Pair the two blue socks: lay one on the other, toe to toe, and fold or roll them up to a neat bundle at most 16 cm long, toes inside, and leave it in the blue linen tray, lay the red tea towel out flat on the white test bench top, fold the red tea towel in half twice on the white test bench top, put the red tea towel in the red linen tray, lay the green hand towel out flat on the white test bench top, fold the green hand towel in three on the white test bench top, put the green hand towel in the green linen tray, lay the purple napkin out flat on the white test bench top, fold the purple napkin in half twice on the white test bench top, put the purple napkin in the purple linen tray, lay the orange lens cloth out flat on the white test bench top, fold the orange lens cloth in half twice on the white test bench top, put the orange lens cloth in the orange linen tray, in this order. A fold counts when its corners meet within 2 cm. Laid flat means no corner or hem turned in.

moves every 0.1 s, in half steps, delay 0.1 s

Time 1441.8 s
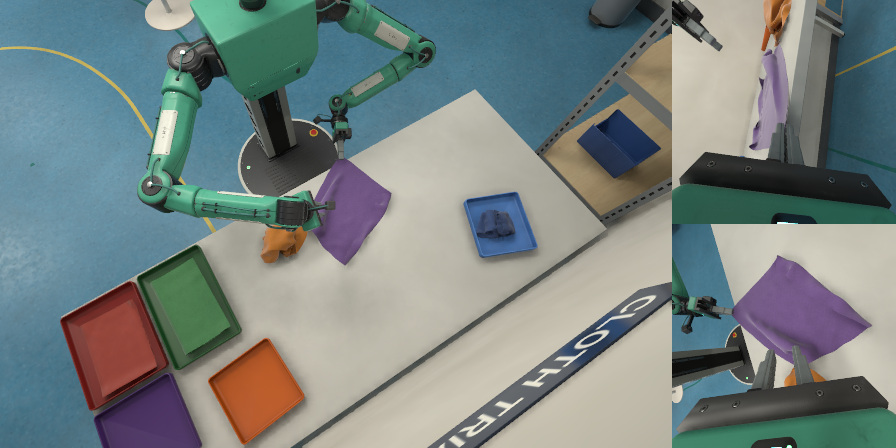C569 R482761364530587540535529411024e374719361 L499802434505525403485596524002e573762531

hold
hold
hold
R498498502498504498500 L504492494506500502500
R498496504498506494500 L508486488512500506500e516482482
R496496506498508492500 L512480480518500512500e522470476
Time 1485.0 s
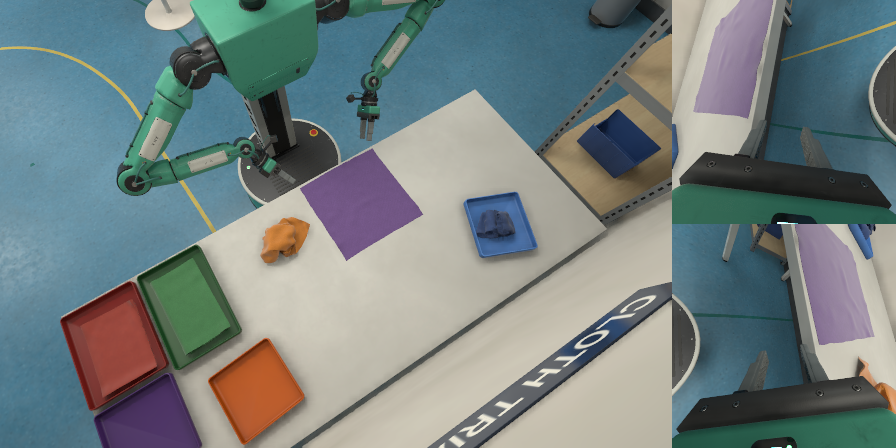C569 R451809415574561471537427442050e327759394 L523809461494561421463573558051e578730566

R500494498470500480500 L502494496472500482500
R500494498472500482500 L500494496472500480500
R502496496472500482503 L500496498470500480503
R502496496472500482500 L502494498470500482500
R504496496472500482503 L502494496472500484500
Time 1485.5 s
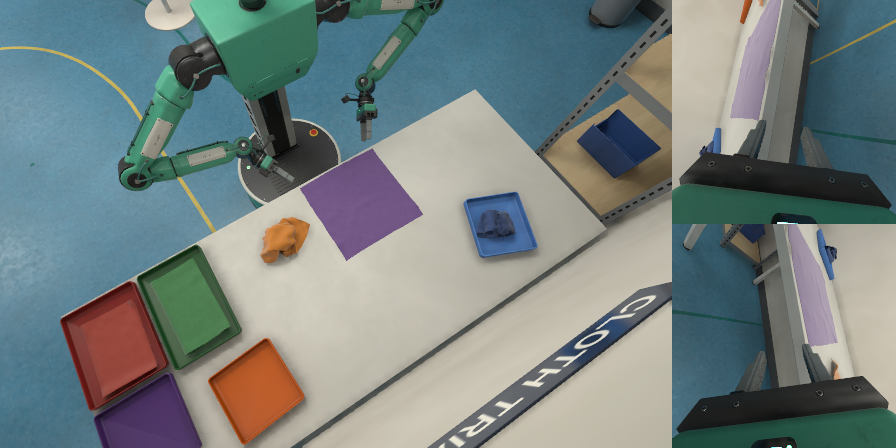C569 R451808415582541459525411461053e324763400 L524808460502541409476589539054e578735565

R512496490478500486500 L502496484480500486500
R524496482486500492500 L504498468486500492500
R534496474494500496500e530516486 L506498456494500496500
R540498470e534516480 L508498450498500498505
R542498468e536514482 L508498448
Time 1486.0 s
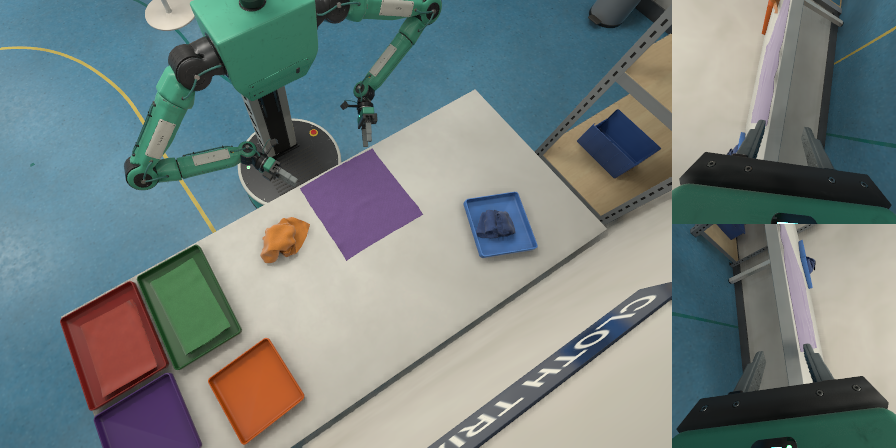C569 R457807410585524453515404477056e329769401 L525808453506525403485596524054e577744560

R542498470e536512484 L508498448
R534498476 L508498458500500500497
R524500482500500500496 L506500472500500500493
R508502488 L506502488
R498504494 L506504498
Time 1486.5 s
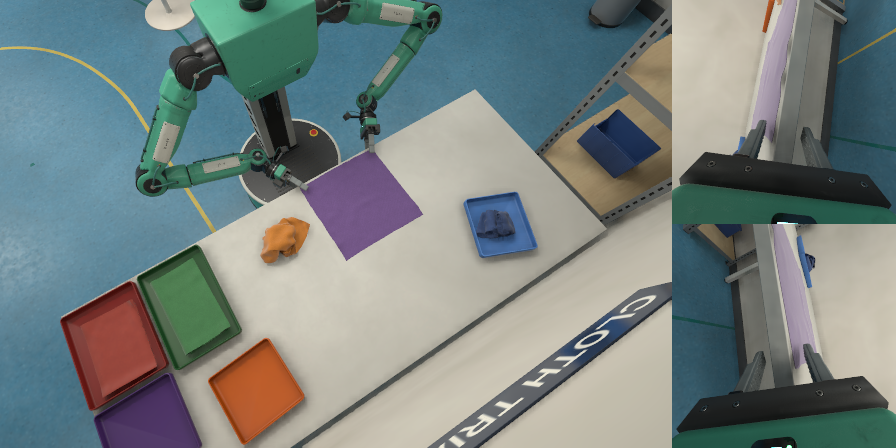C569 R466808403585525454515404477052e335771398 L528808442505524403485596523052e577747555

R496506498 L504506502
R498506500 L502506500
hold
R498500500500500500503 L498502502500500500503
hold
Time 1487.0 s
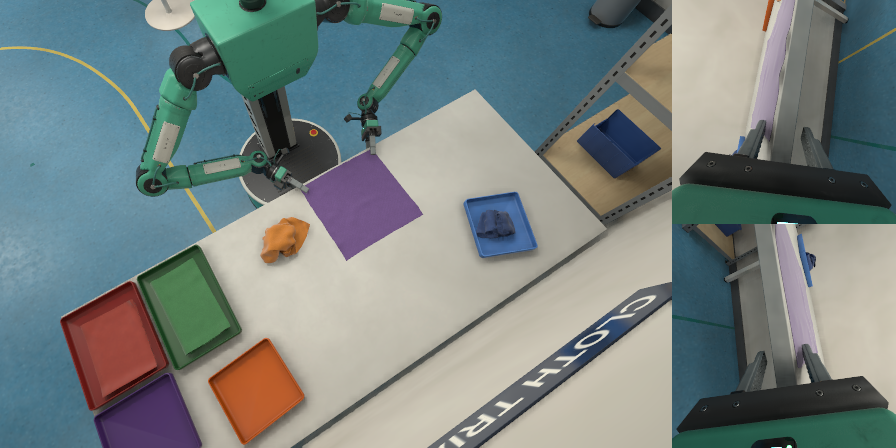C569 R466809402585524454515404477052e335771398 L529809441506524403486596523053e577747554

R500500500500500500495 L498500500502500500495
hold
R498502502
R498502502
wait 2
R494502510500500500503 L494502510502500500503
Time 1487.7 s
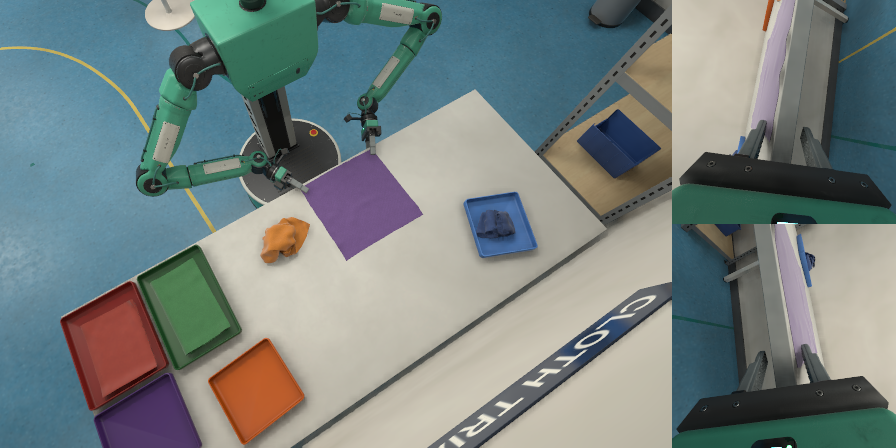C569 R466809402585524453515404477050e335771398 L529809441506524403486596523051e577747554

R488502518 L490502516502500500497
R486500522502500500495 L488498520
R488498520502500500493 L486502522
R488498518 L486502520
R486502518500500502500 L486502520e502494502
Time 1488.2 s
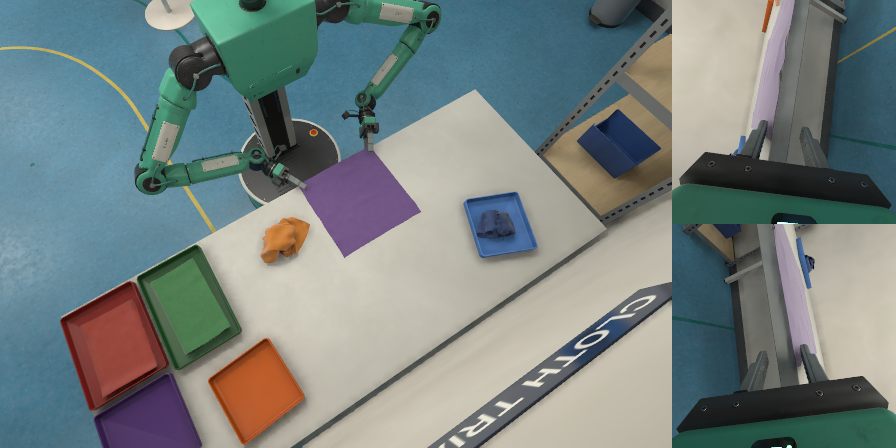C569 R464808407585524453514404477047e333772400 L526809446506524403486596523048e577747556

R486502520 L488500520
R488502518 L488500520500500502503
R492502512
L496500506500500500495
hold
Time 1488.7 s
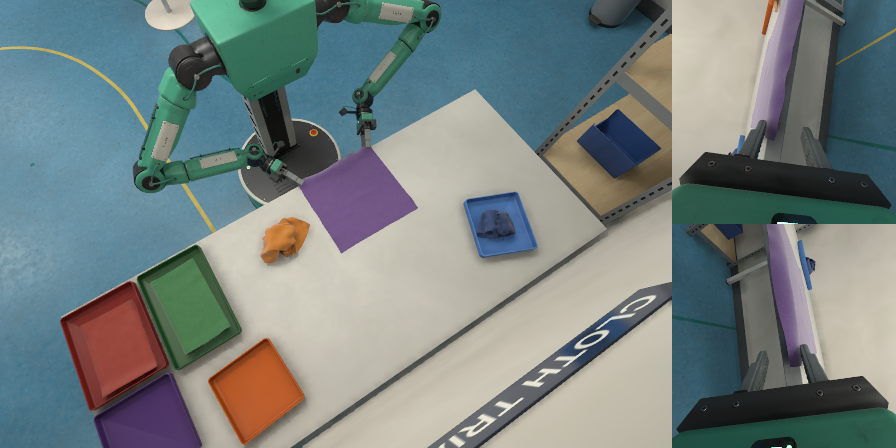C569 R462808410585524453514404477047e331772402 L524808449506524403486596523047e577746557

hold
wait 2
R498496500 L500496500
R498490500500500500488 L500492500502502500489
R498486500 L498486502
R498486502500500500484 L496490506502500500488
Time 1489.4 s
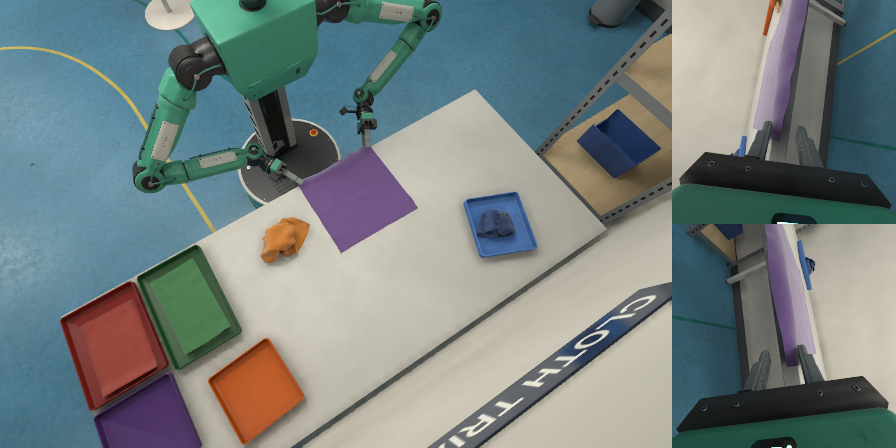C569 R461807410585524453514404477035e331772401 L524807449505524403486596523036e577745558

R496486504 L494486506
R494490506502500502489 L494490508502500502490
R496486506e502496492 L496486506
R496490506500500500493e502496492 L498488504500500500493
R498490502 L498488502500500500494
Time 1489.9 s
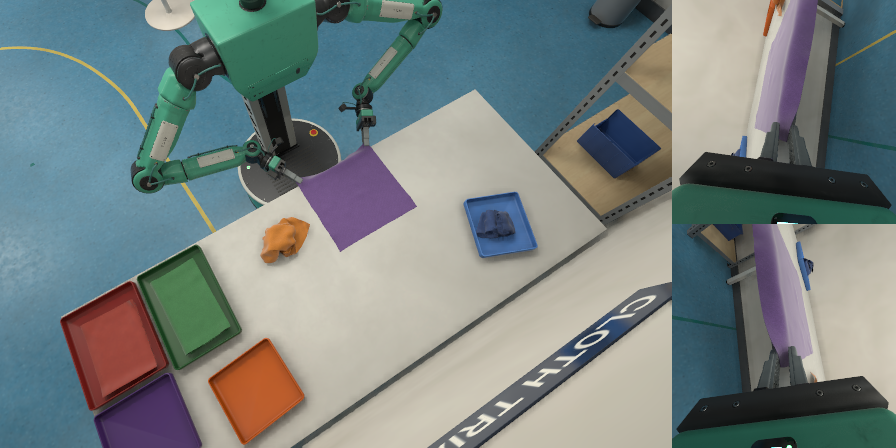C569 R461803411585524453515404477005e331770400 L523804450505525403485596524005e577743559

R498494502500500500495 L500490500500500500495
R500494500
R500494500 L498494500
hold
R498496500 L498496502
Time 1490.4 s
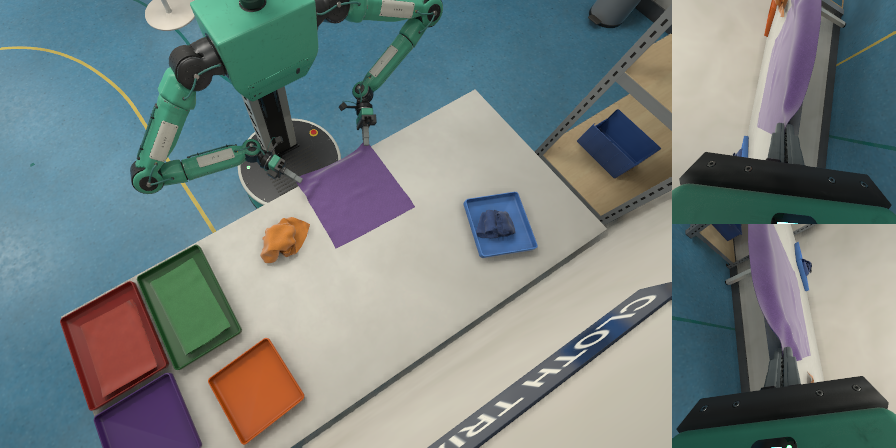C569 R461802411585524453515404477002e331770400 L523802450505525403485596524002e577742560

R498496500
L498496500
R500496502
hold
hold
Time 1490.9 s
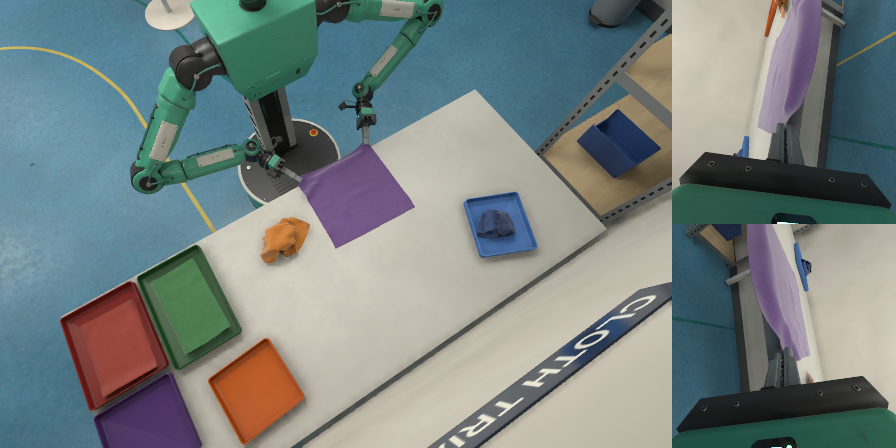C569 R461801411585524453515404477002e331770400 L523802450505525403485596524002e578742560

R498500500
R498500500502500500500 L500498500
R502494496506500504500 L504494496506500502500
R504488490512500508500 L506488490512500506500
R508484484518500512500 L510482482520500512500
R510480480524500516500 L514478478524500516500
R512478478526500518500 L514476478528500518500
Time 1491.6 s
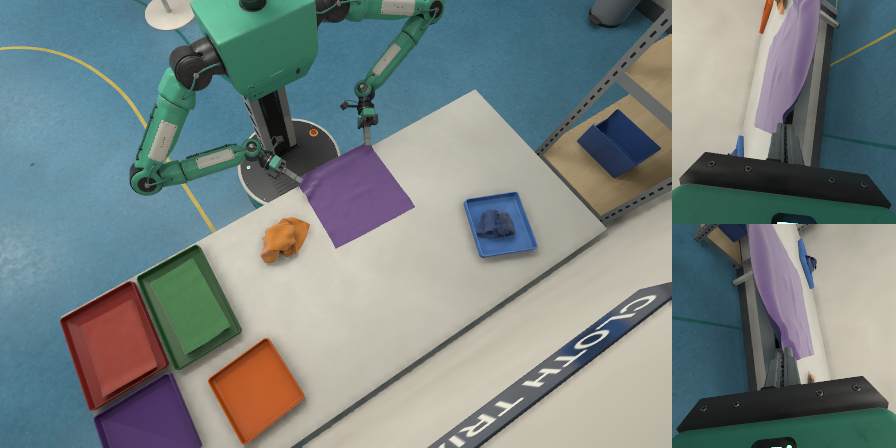C569 R462799408583535456521408467002e333766395 L525799447504535406479592534002e579737560

R514476478526500516500 L512474476528500518500
R514476480528500516500 L514474476528500518500
R512476480528500518500 L514474478528500518500
R512476478528500518500 L514474478528500518500
R514476478528500518500 L514474476528500518500
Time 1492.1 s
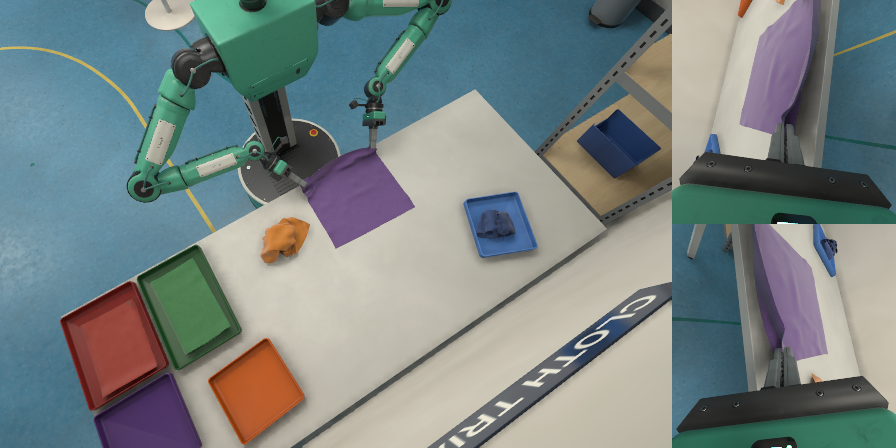C569 R466794402577555466533421448002e338759386 L529793441497555417467578553002e582729556

R514476478528500518500 L514474474528500518500
R512474476526500518500e528448460 L514472474528500518500e516458456
R512472476526500516500 L514472474530500518500
R512472478528500516500 L514472474530500518500
R514472478528500518500 L514472476528498518500
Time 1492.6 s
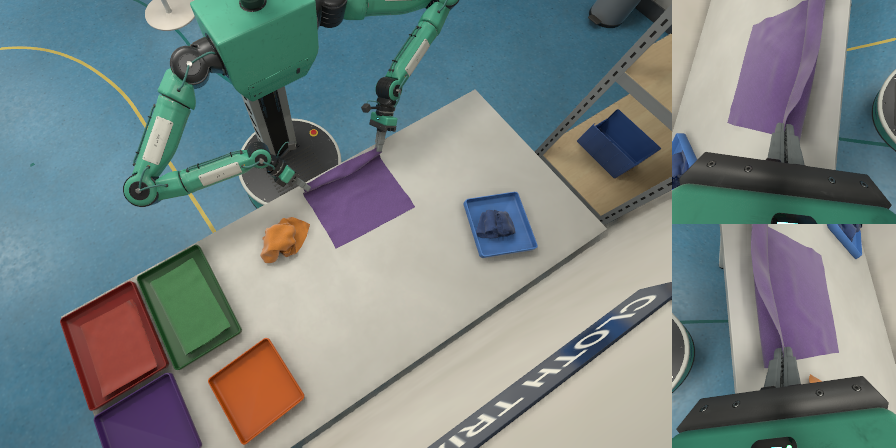C569 R470787396566572482544442431002e345746375 L533786434486573433456556571002e586719547

R514472478528500518500 L514472476528500518500
R514474478528500518500 L514474474528500518500
R514474476528500516500 L514474472528500518500
R514476474528500516500 L514478472528500516500
R516480472526500516500 L516480470528500516500
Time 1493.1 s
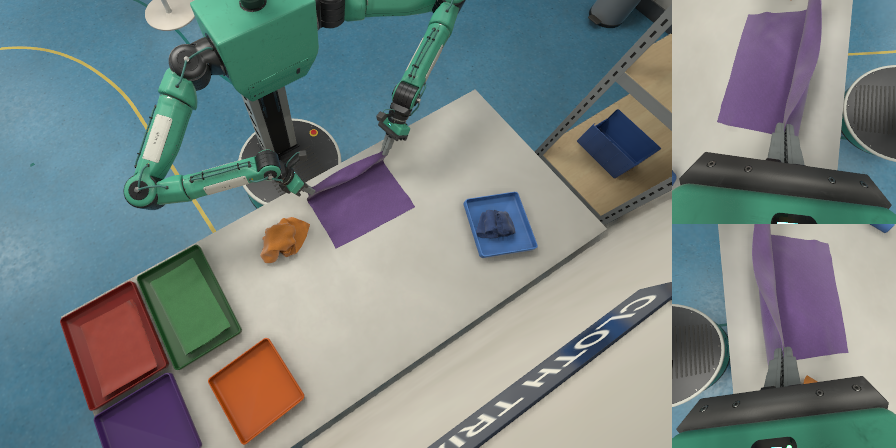C569 R474780388553585504551472419002e355736368 L538779425472585456449525582002e589711532

R518484470526500518500 L518484468528500516500
R520484468528500518500 L520484466526500516500e500490434
R520486468528500516500 L520486466526500516500e498492434
R518488468526500516500 L520488466526498516500e494498432
R518490466526500516500 L518490466524498516500e492502432
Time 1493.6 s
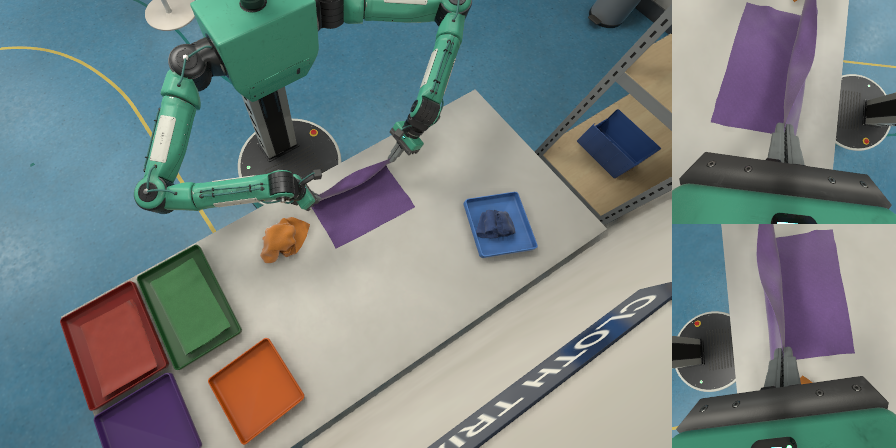C569 R479776381540588524553499415002e364734365 L543775417460589476447499585002e588709519

R518494468524500516500 L518496466524500516500
R518504470522500514500 L520504466520500512500
R518508468518500512500 L520510466518500510500
R518512468516500510500 L518514466516500510500
R518514468516500510500 L518516466516500510500
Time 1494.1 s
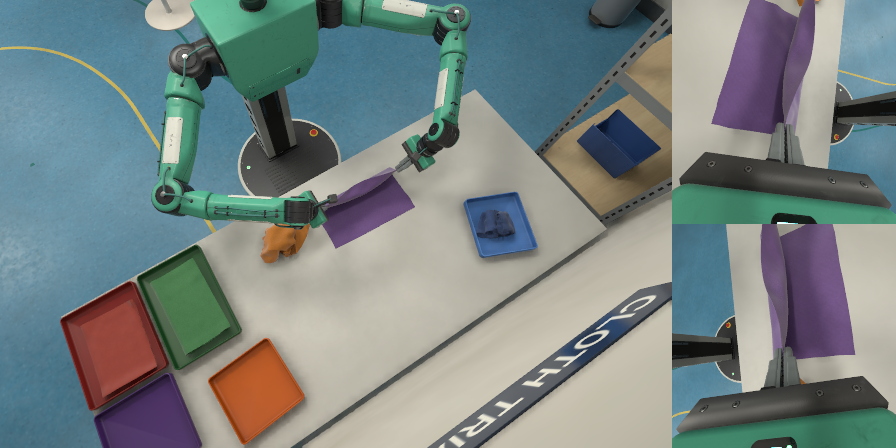C569 R484776371528586543552525418002e377734363 L549775408448585494449475582002e586711502

R518518468516500510500 L520520468516500510500
R518518468516500510500e558502500 L520520468516500508500
R518520470514502510500 L516522470514500508500e470518434
R518524472510502508500 L514524472510500506500e470516438
R514530476506500506500 L514528474508498504500
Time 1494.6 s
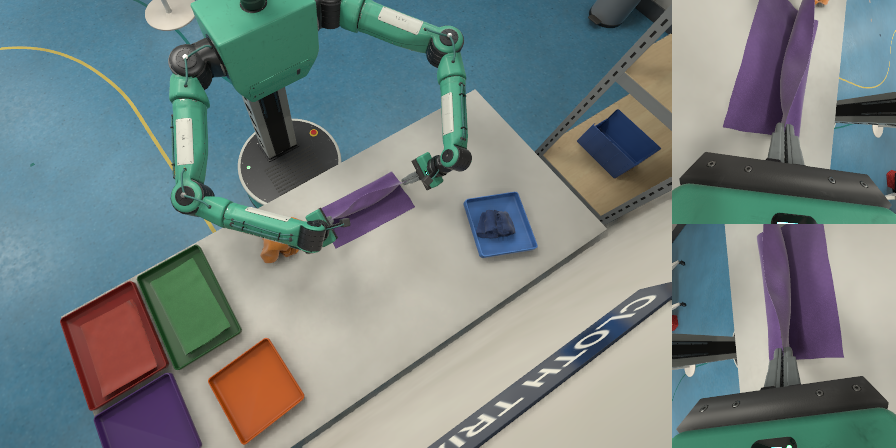C569 R490781362521580556549541423002e390735364 L554781398441580507452458577002e580717486

R512536478504500504500 L514536478506498502500
R512534476504500504500 L514536476504500502500
R512536478504500502500 L514538476504500502500
R512538480502500502500 L512540478
R510538484502500502500 L508540484502500500500
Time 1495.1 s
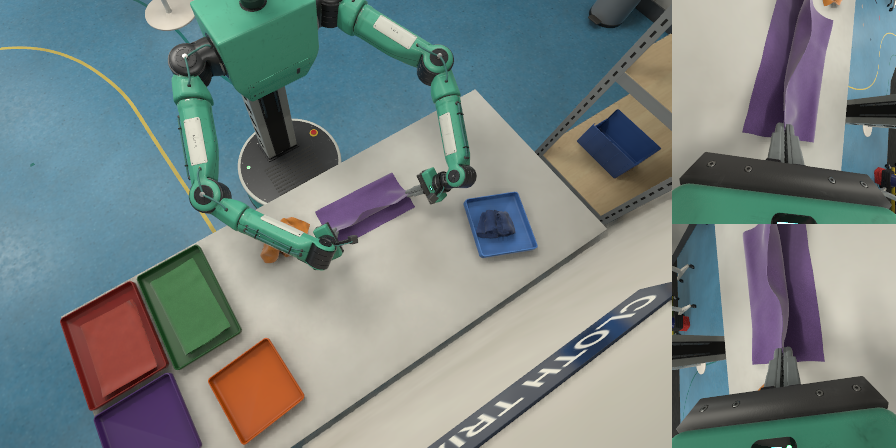C569 R494792355517578561547548426002e404739367 L559792390438577511453452574002e570725472

R506532490 L506532490
R502524496 L502524496
R500512498 L500512498
hold
hold
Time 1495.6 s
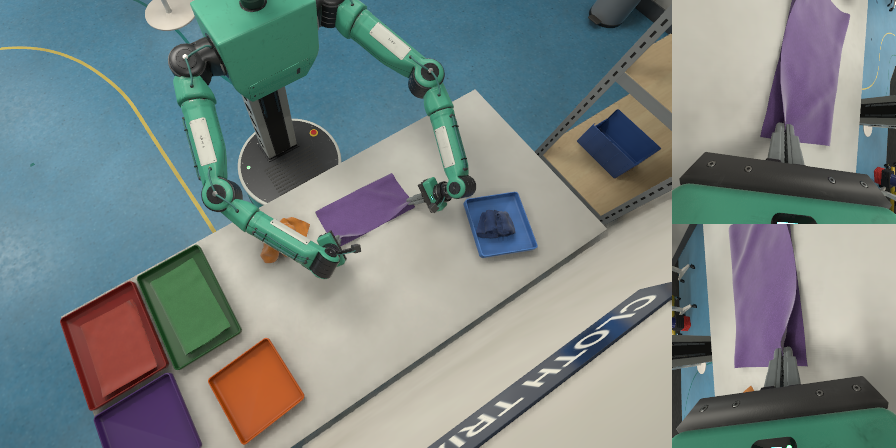C569 R496798352517577561547549426002e408741369 L560799388438577511453452574002e566729467

hold
R498498500500500500514 L500496502500500500515
R498498498498500498520 L502496502498500500520
R498496496496500496500 L504494502496500498500
R496492494492500496504 L506492502492500494504
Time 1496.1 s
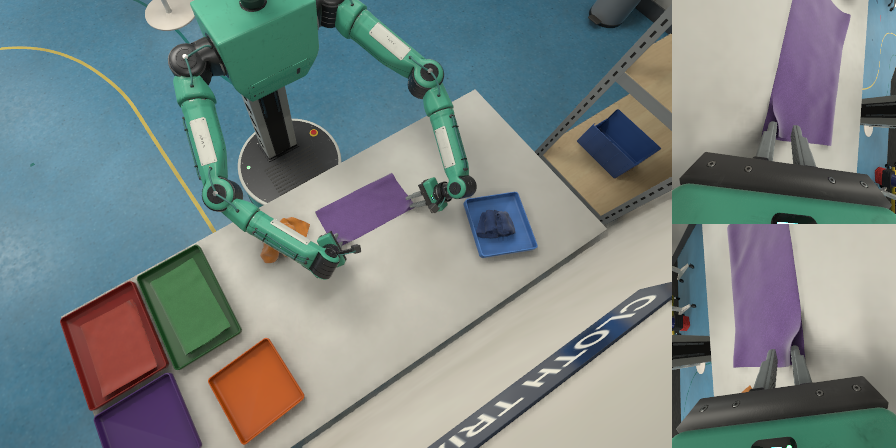C569 R496798352517578561547548426022e408741369 L561799388438577511454452574022e566729467

R494486490490500494500 L510488500490500492500
R494482486488500492500 L516482498488500492500e512484506
R494476480488500492500 L518474496488500492500
R494470480486500492504 L518468496486500492504
R496456490486500490500e474474488 L510456498484500492500
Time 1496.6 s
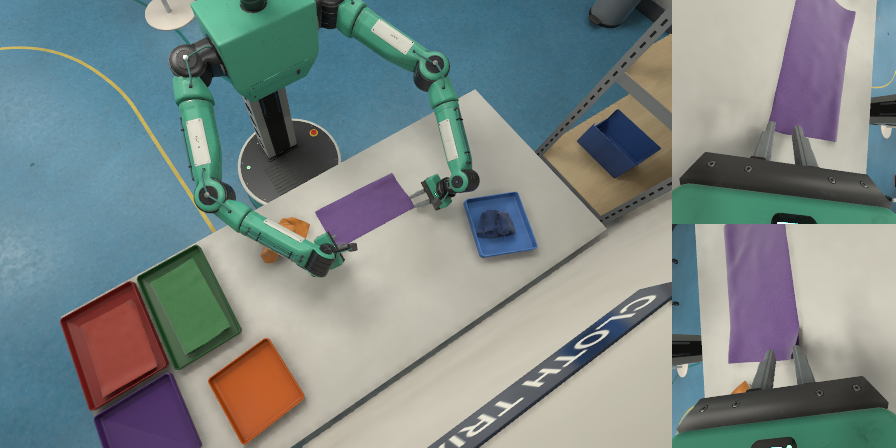C569 R495795348521582554549538422026e403739367 L565795387443582504451462578026e571725472

R498450500486502490504 L502452506486500492500
R502460508490506498500 L496458512490500492500
R506480514494512506506 L492476520494500496503
R512488518496518510500 L490480528494500496500
R514486524496522514507 L488476536492500496500e524480546
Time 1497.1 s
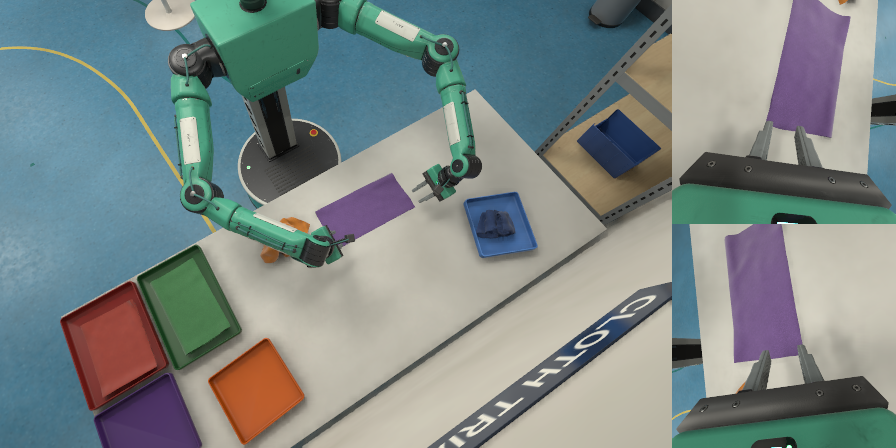C569 R495786348526586543547528416040e396734364 L565786389448585495449474582033e577718481

R516482528496526516500 L486470542492500496500e524478550
R516480528496526516507 L484470544492500496504e520482550
R514480526496526516500 L482478542494500496500e518486548
R514482524496526516507 L482482542494500496500
R514488526496526516500 L478492544496500498500
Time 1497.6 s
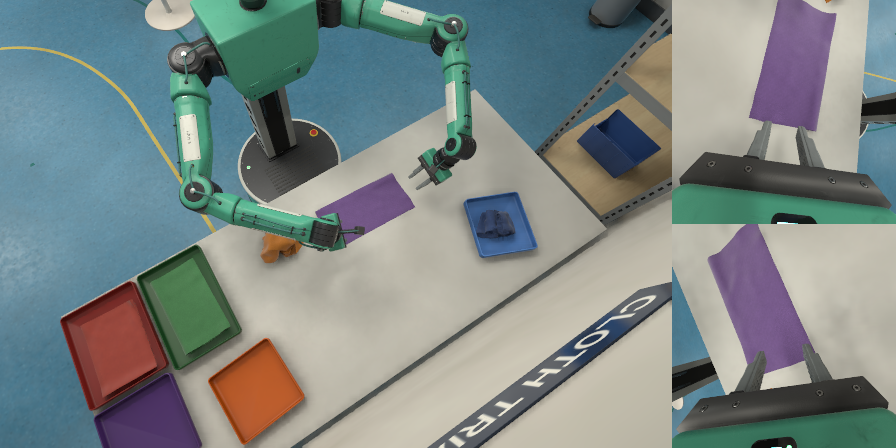C569 R500782355522592533519529406061e398730363 L561779400452587488447483583037e585712499

R516482524494526516506 L476488542496500498500
R516488528496526516500e528478504 L474496548496500498500
R516492526496528514504 L474496548496502498503
R514496524496528510500 L474498546496502498500
R514502524496528510505 L474500546496500498500
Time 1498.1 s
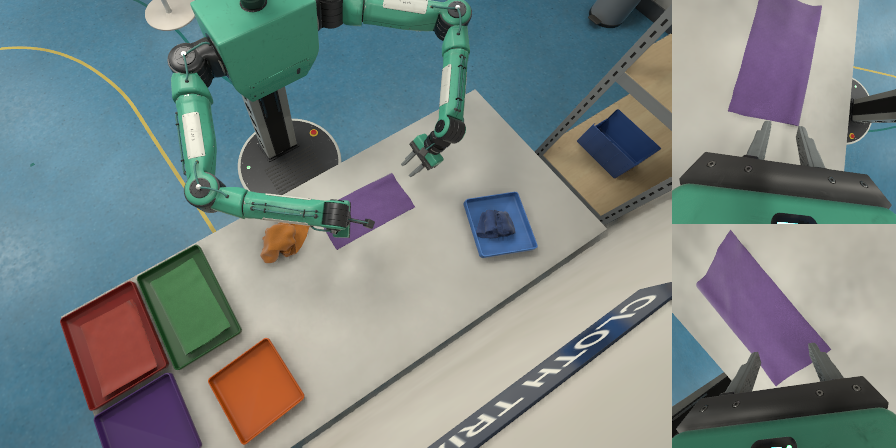C569 R505779361516596525491526404071e404725363 L555778412454588485448487584040e588710513

R516500524494530508500 L476496546496500498500
R516504526494530508505 L476496546496500498500
R514506524496530508500 L474496544496500498500
R514506524496528508505 L474498544498500498503
R514504524494528508500e528492506 L474500544498500498500e500494534
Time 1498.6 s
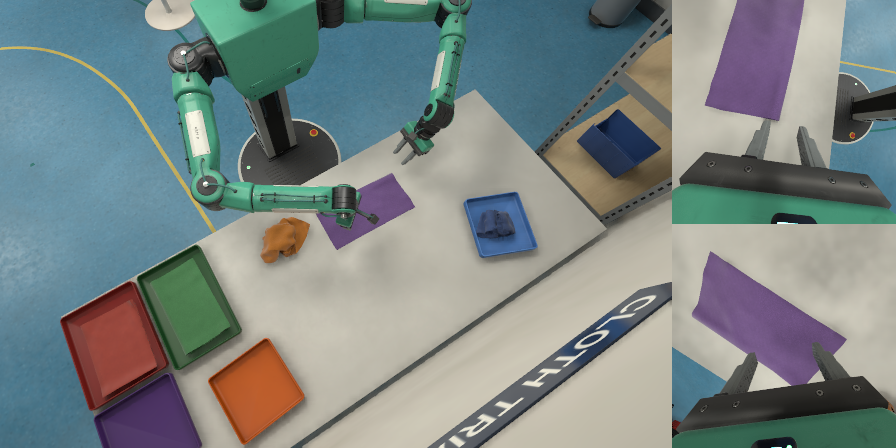C569 R509780368514598516463520409086e409724365 L549778424456588481447492584041e589710525

R514506524494530508505e530490506 L472502544496500498500
R514506524496530508500 L472502542
R514506522496528508504 L470502540498500498500
R516506524494528508500 L470504540496500498500
R516506524494530508505 L468508542496500498505
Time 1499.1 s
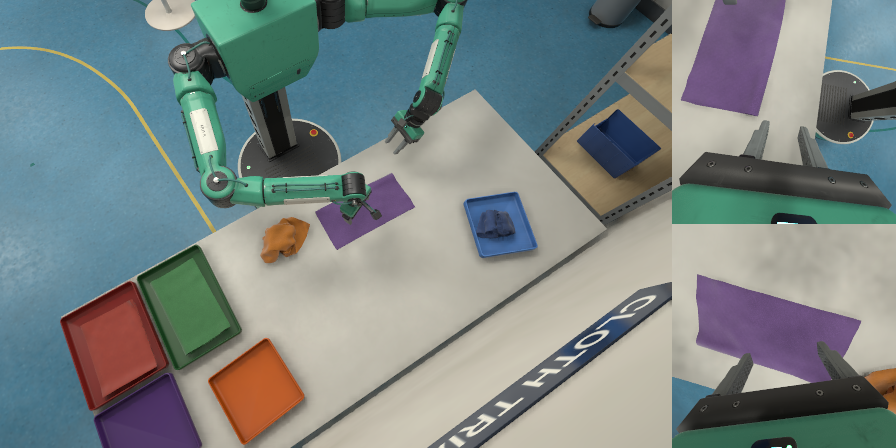C569 R514782373510599509441513420095e415722366 L543779434458588479447495584043e589710534

R516506524496530508500 L468508542498502498500
R514506524496530508505 L468506542498502498500e498498528
R514508524494530508500 L470506542498500498500e496496530
R514506524494528508500 L470506542496500498500
R512504518496522506500 L476504534
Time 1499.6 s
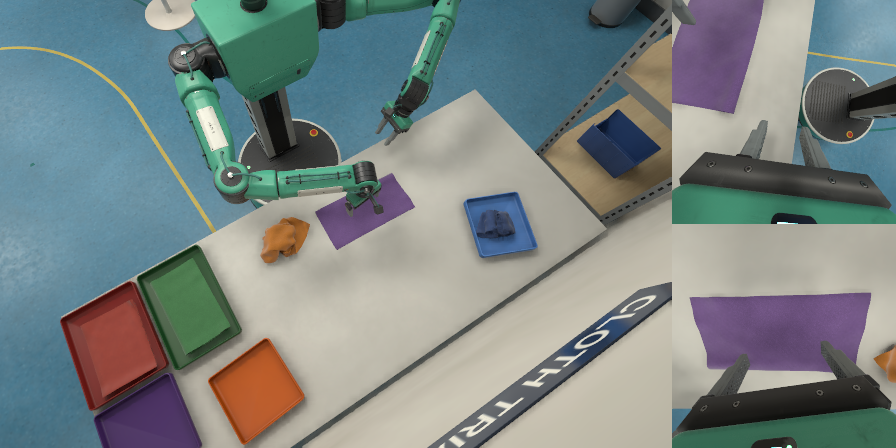C569 R519785380503600502419503442105e426722370 L535781446460588476447499585048e587711545

R508502514498516504500 L482504524498500498503
L488502510
R498500502500502500500 L492500504500500500495
hold
hold
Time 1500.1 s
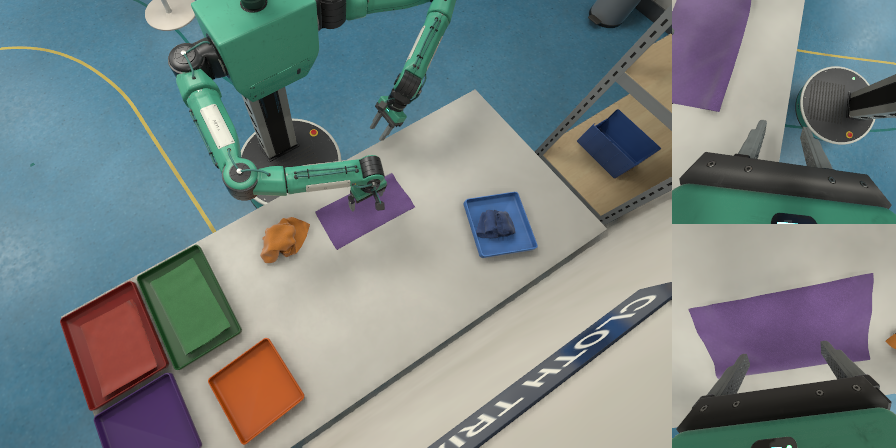C569 R520786382500600500413500450105e428722371 L532782450460588475447500585051e587711548

L498498500500500500505
hold
hold
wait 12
R498506502
R498514500
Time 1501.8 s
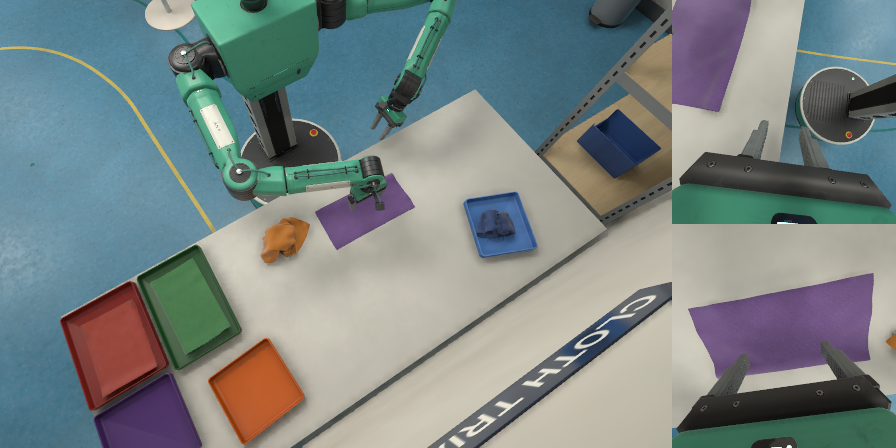C569 R520786382500600500413500450105e428722372 L532782450460588475447500585046e587711548

R498524498
R496532498e504512504
R496536498
R496534498
R496536498
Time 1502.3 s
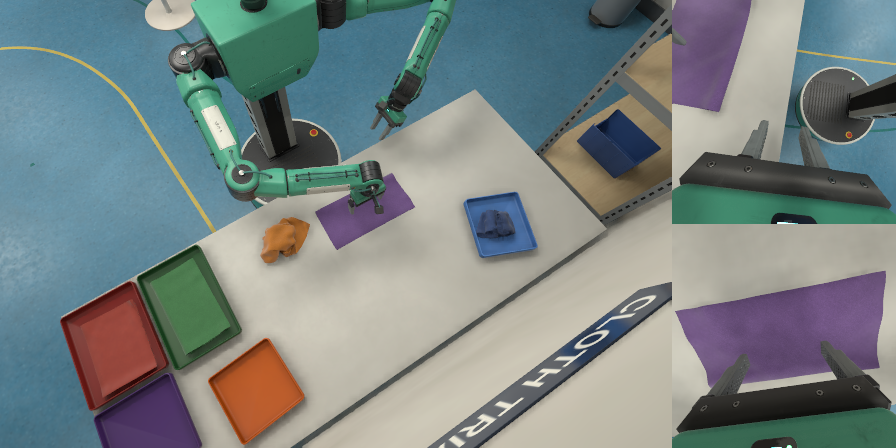C569 R520794382500600500413500450105e428726372 L532782450460588475447500585046e587711548

R496536498
R496528498
R498518500
R498508500
hold
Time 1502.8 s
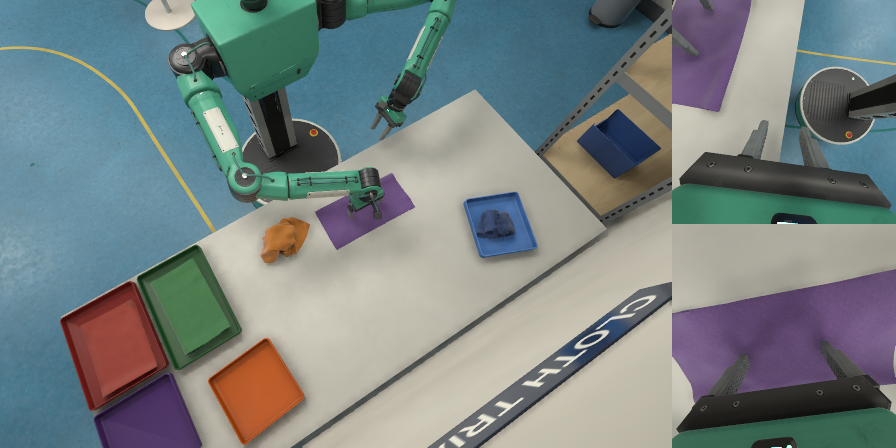C569 R520802381500600500413500450105e429730373 L532782450460588475447500585046e587711548

hold
R498498502
R498500502
R498502502
R498504500
R498504500
R496502500
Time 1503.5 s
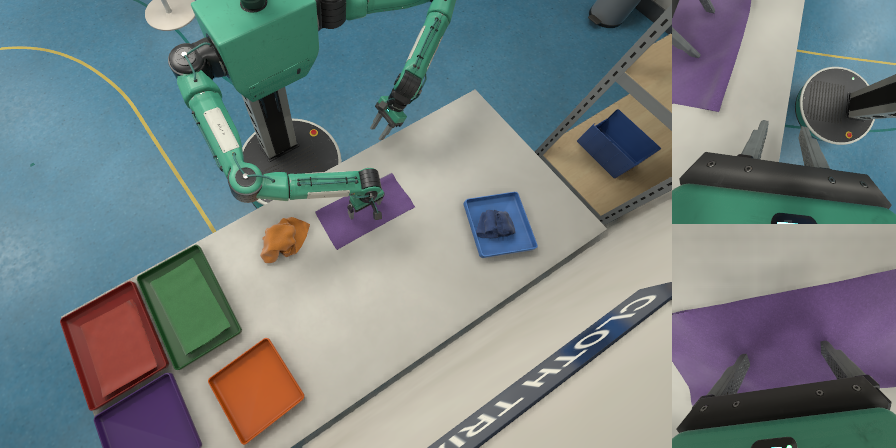C569 R520803381500600500413500450105e429730373 L532782450460588475447500585046e587711548

R496504502
hold
R498504502500498500500
R496502504500494500500
R496502506500488500500
R496504506500486500500
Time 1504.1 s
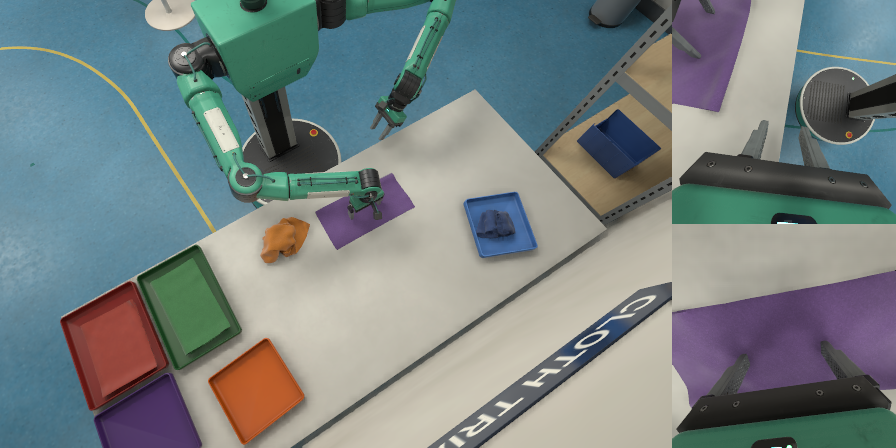C569 R520803382500600500414500449105e429730373 L532782450460588475447500585046e587711548

R496504508500484500500
R496502510500482500500
R494502510500480500500
R494504510500478500500
R494504510500478500500
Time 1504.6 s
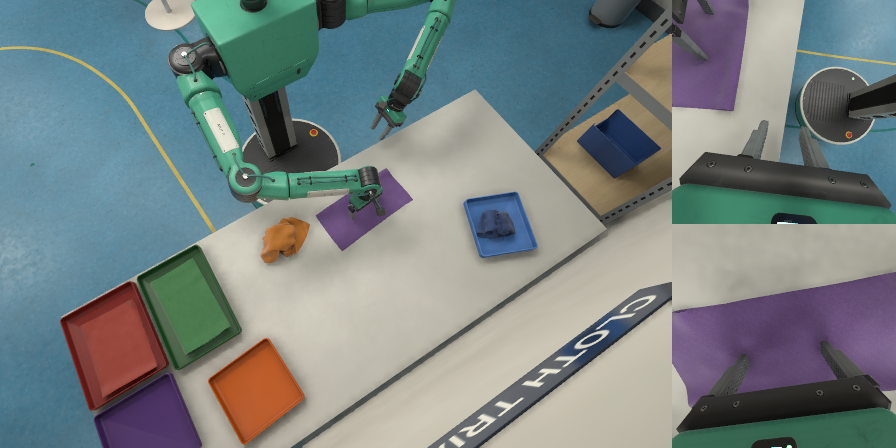C569 R520803384500600500424500435105e428731373 L532782450460588475447500585046e587711548

R496502510500476500500
R496504510500474500500
R494504512500474500500
R494502512500474500500
R494504512500474500500
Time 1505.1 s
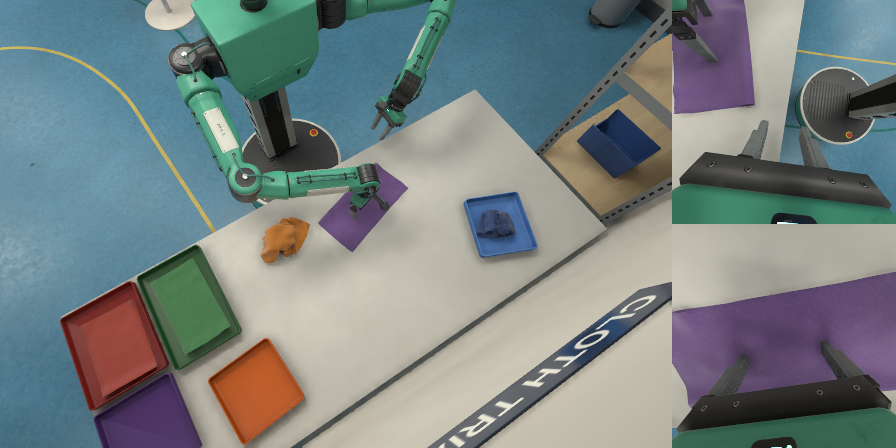C569 R519803386500600500440500420105e428730373 L532782450460588475447500585046e587711548

R494504512500472500500
R494502512500470500500
R494502512500470500500
R494504514500472500500
R494504514500472500500
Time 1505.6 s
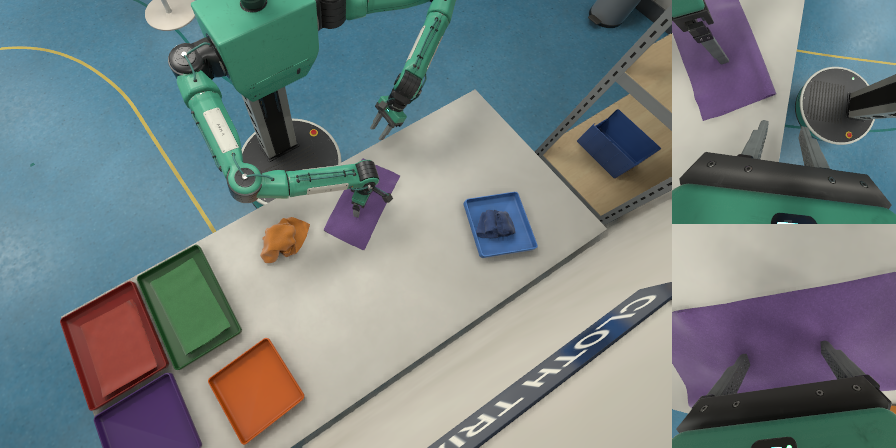C569 R518803389500600500463500407105e428730373 L532782450460588475447500585046e587711548

R494502514500470500500
R494502512500470500500
R496504512500470500500
R494502514500470500500
R494502514500470500500
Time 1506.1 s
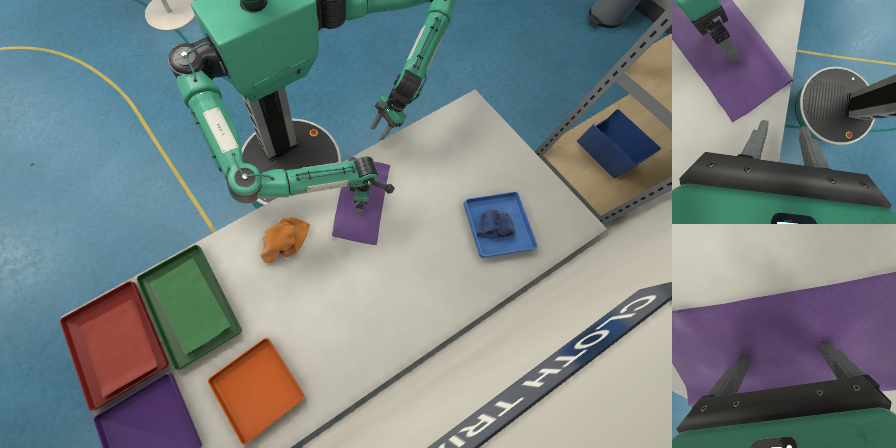C569 R518803392500600500486500401105e428730373 L532782450460588475447500585046e587711548

R492502512500470500500
R492504510500472500500
R492502510500472500500
R490502510500472500500
R490504510500472500500
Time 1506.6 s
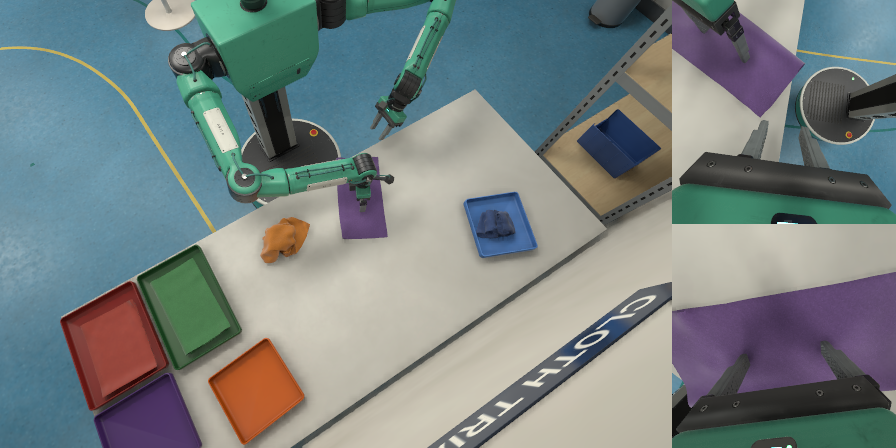C569 R517803396500600500515500401105e427730373 L532782450460588475447500585046e587711548

R492504508500474500500
R492502510500476500500
R492502510500476500500
R492504508500476500500
R492504508500478500500
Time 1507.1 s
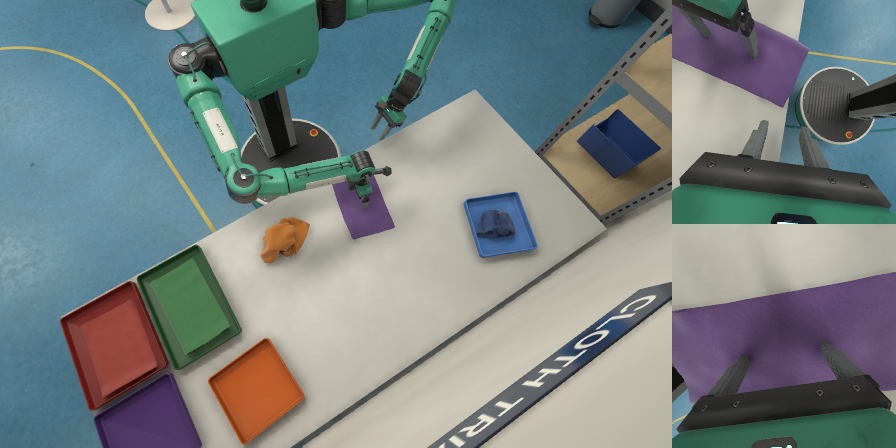C569 R515803398500600500536500407105e427730372 L532782450460588475447500585046e587711548

R492502508500480500500
R492502508500480500500
R492504506500482500500
R494504506500484500500
R494502506500486500500
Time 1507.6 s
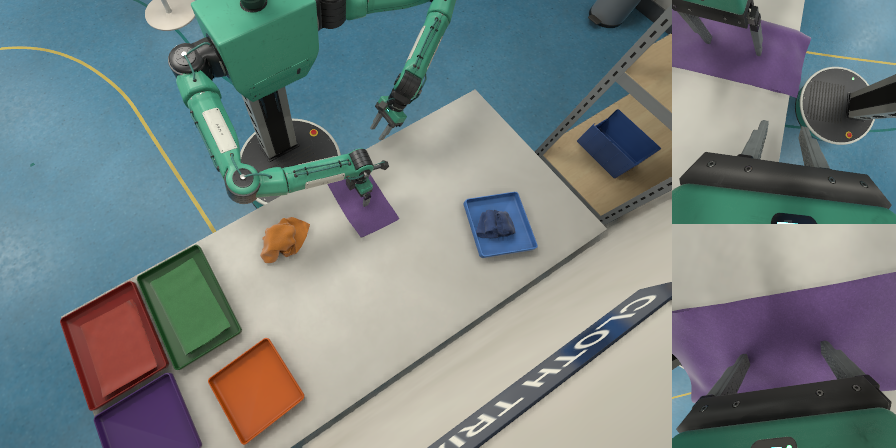C569 R514803399500600500552500415105e426730372 L532782450460588475447500585046e587711548

hold
R496504502
hold
hold
hold
R494490502 L490502502
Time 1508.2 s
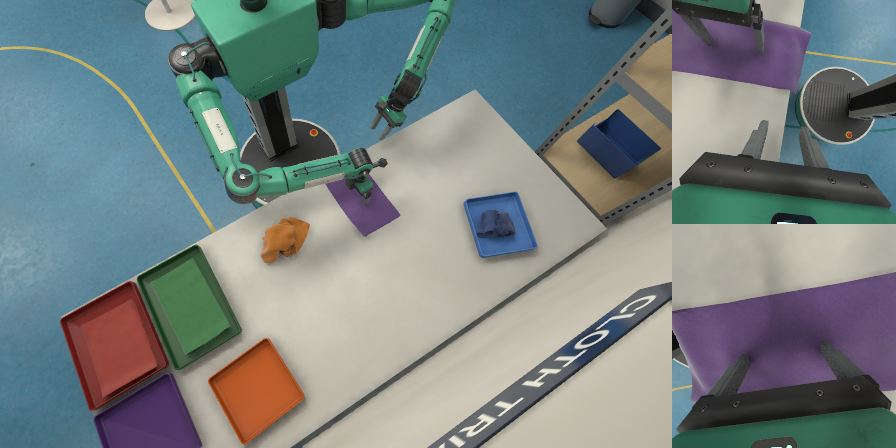C569 R514803400500600500556500417105e426730372 L532782450460588475447500585046e587711548

R490476502500498500492 L480506504
R484460504500498500494 L470510508498500498500
R474454508500500498494 L462514510496500498500
R462462512504502492500 L458516510496500498500
R450476518506502488492 L458518510498500498500
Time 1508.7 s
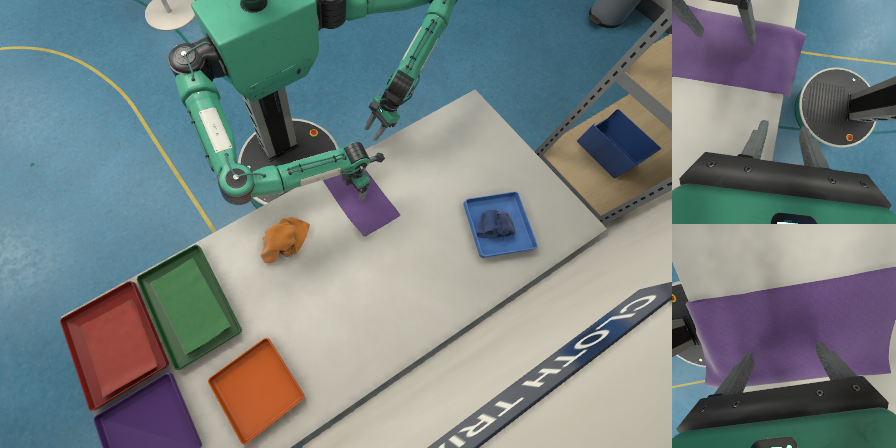C569 R509794402503600501556499417091e420726369 L524786452461588473447502585046e587713546

R442484520508502486500 L462522508496500496500
R442486524508502484492e430500478 L464524508
R444484524508502486500e432500482 L466528508496500498500
R446484524508500486492 L468530508496500498500
R446486524508500486500 L474532508494500496500
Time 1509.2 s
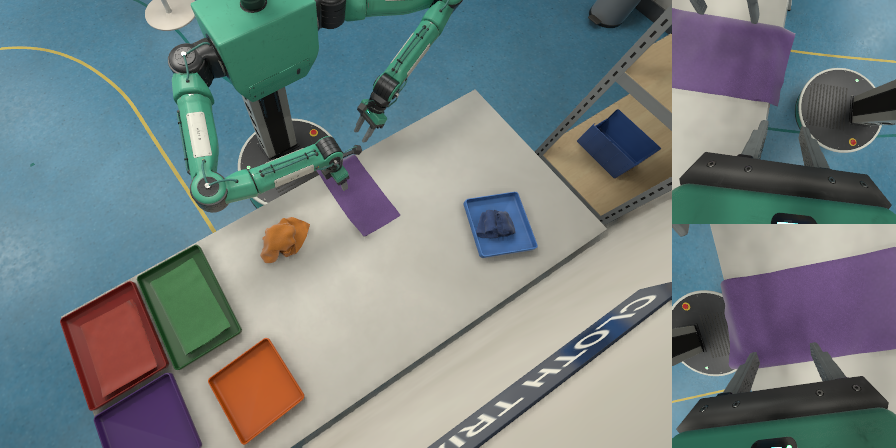C569 R494790408516598508555497416067e402727363 L515793454463588470447506584046e588716542

R444488522508502486493 L480536506490500492500
R444490524508502486500 L486538506486500490500
R444494526508500486495 L488540508484500490500
R446500528508500484500 L490536508484500490500
R450504532506500484495 L492530506484500490505
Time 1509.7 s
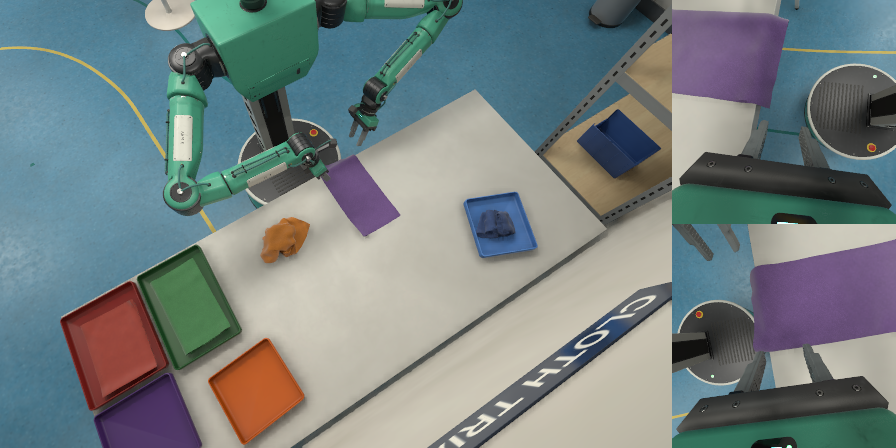C569 R481788413528595514554496416055e386729362 L512803456469587461448519583046e587722541

R452508536506500486500 L494522504482500490500
R452512536506498486496 L494514502480500488500
R454518534506498486500e438518512 L496508502480500486500
R458522532504498486500 L496506502480500486500
R470534526496500486500 L496506502480500488500
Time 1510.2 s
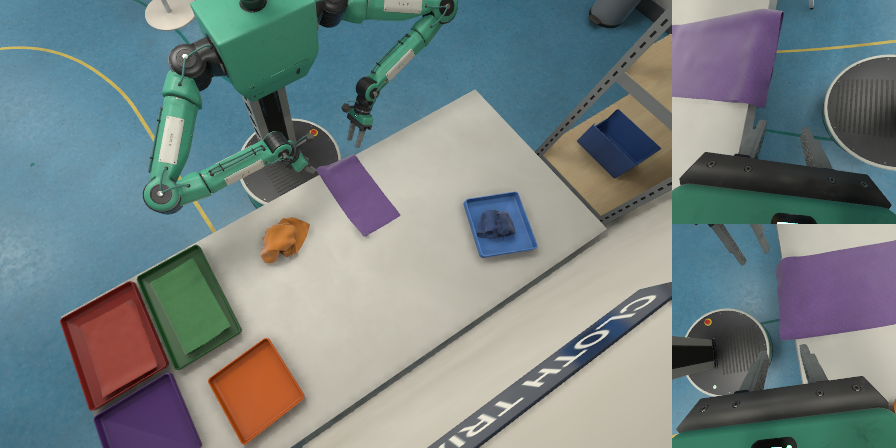C569 R469792422541589519553493416046e368735364 L511808456478582447451538578051e585729545

R480546520488500488500 L498506502480500488504e492518512
R488552518484500490500 L498506502480500488500
R494552514482500490505 L498506502480500488500
R496542510478500486500 L498506502480500488500
R496530506476500484500 L498504500480500488500
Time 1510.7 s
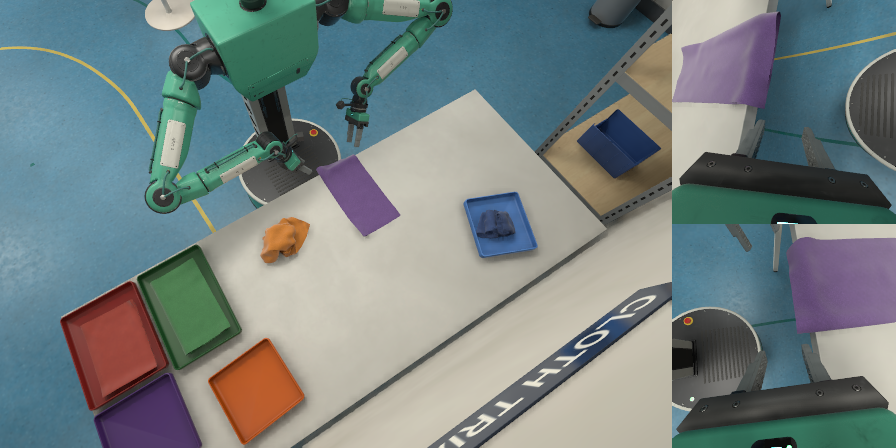C569 R465805427552585506552474418051e361748371 L510810456488571431457559569055e582736550

R496518506474500484500 L496502500480500488500
R498512504472500482500 L496500500480500486500
R498510504472500482500 L498498498480498486500
R498508502472500482505 L498496498480500488505
R500506502472500482500e494534522 L498496498480500488500
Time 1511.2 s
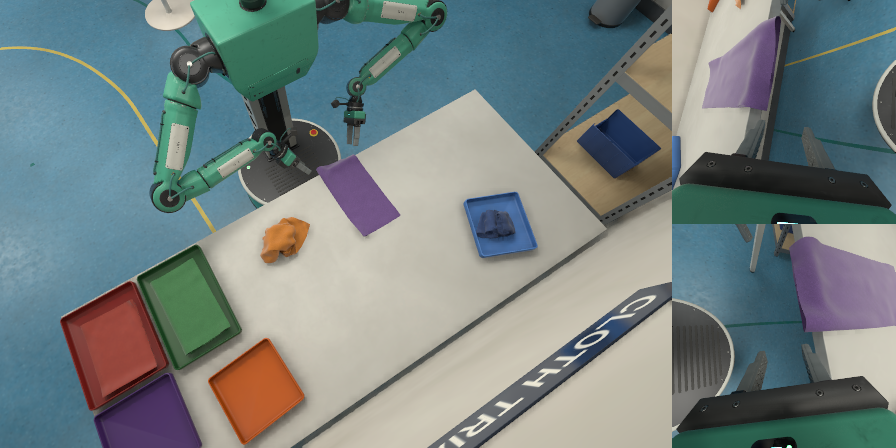C569 R465809428565575486546447428053e358759377 L510810456495559419465575556059e580742553

R500506502472502482500e494532522 L500496498480500488500
R500504502472502482500e492534524 L500494498480500488500
R500502502472500482500 L498494498480500486500
R502498500472500482500 L496494496480500486500
R502494500472500482500 L498494496480500488500e494518494
